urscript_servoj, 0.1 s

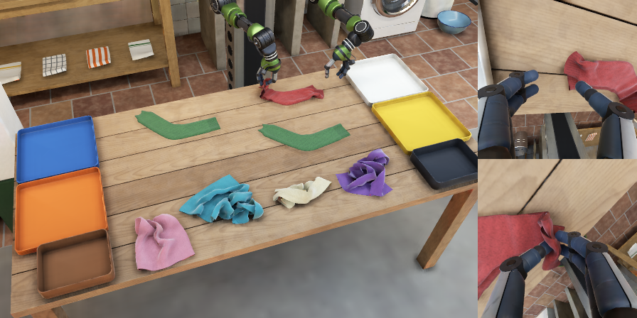R joints -8 -11 104 14 -73 144, 398 -172 73, -19 -18 -96, -71 -65 26, 1, tips 0 -12 146, 12 6 147, -12 6 147. L joints 4 10 82 52 -95 88, 520 133 103, -1 -21 -98, -3 -98 21, 53, tips 0 35 146, 12 -35 146, -12 -35 147. Torso joints 757. Base. Camera 1883 -969 1393, -61 27 -74, 41 91 0
servoj([-0.1403, -0.1878, 1.8227, 0.2432, -1.2748, 2.5126]) # right
rq_move(254) # right
set_thumb([0.000, -0.012, 0.146]) # right
set_index([0.012, 0.006, 0.147]) # right
set_middle([-0.012, 0.006, 0.147]) # right
servoj([0.0637, 0.1689, 1.4285, 0.9111, -1.6650, 1.5305]) # left
rq_move(148) # left
set_thumb([0.000, 0.035, 0.146]) # left
set_index([0.012, -0.035, 0.146]) # left
set_middle([-0.012, -0.035, 0.147]) # left
set_torso([0.757])
set_base([0.000, 0.000, 0.0000])

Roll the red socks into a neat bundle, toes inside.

servoj([-0.2270, -0.0534, 1.6903, 0.1466, -1.3723, 2.6248]) # right
rq_move(255) # right
set_thumb([0.000, -0.003, 0.142]) # right
set_index([0.012, -0.002, 0.144]) # right
set_middle([-0.012, -0.001, 0.144]) # right
rq_move(147) # left
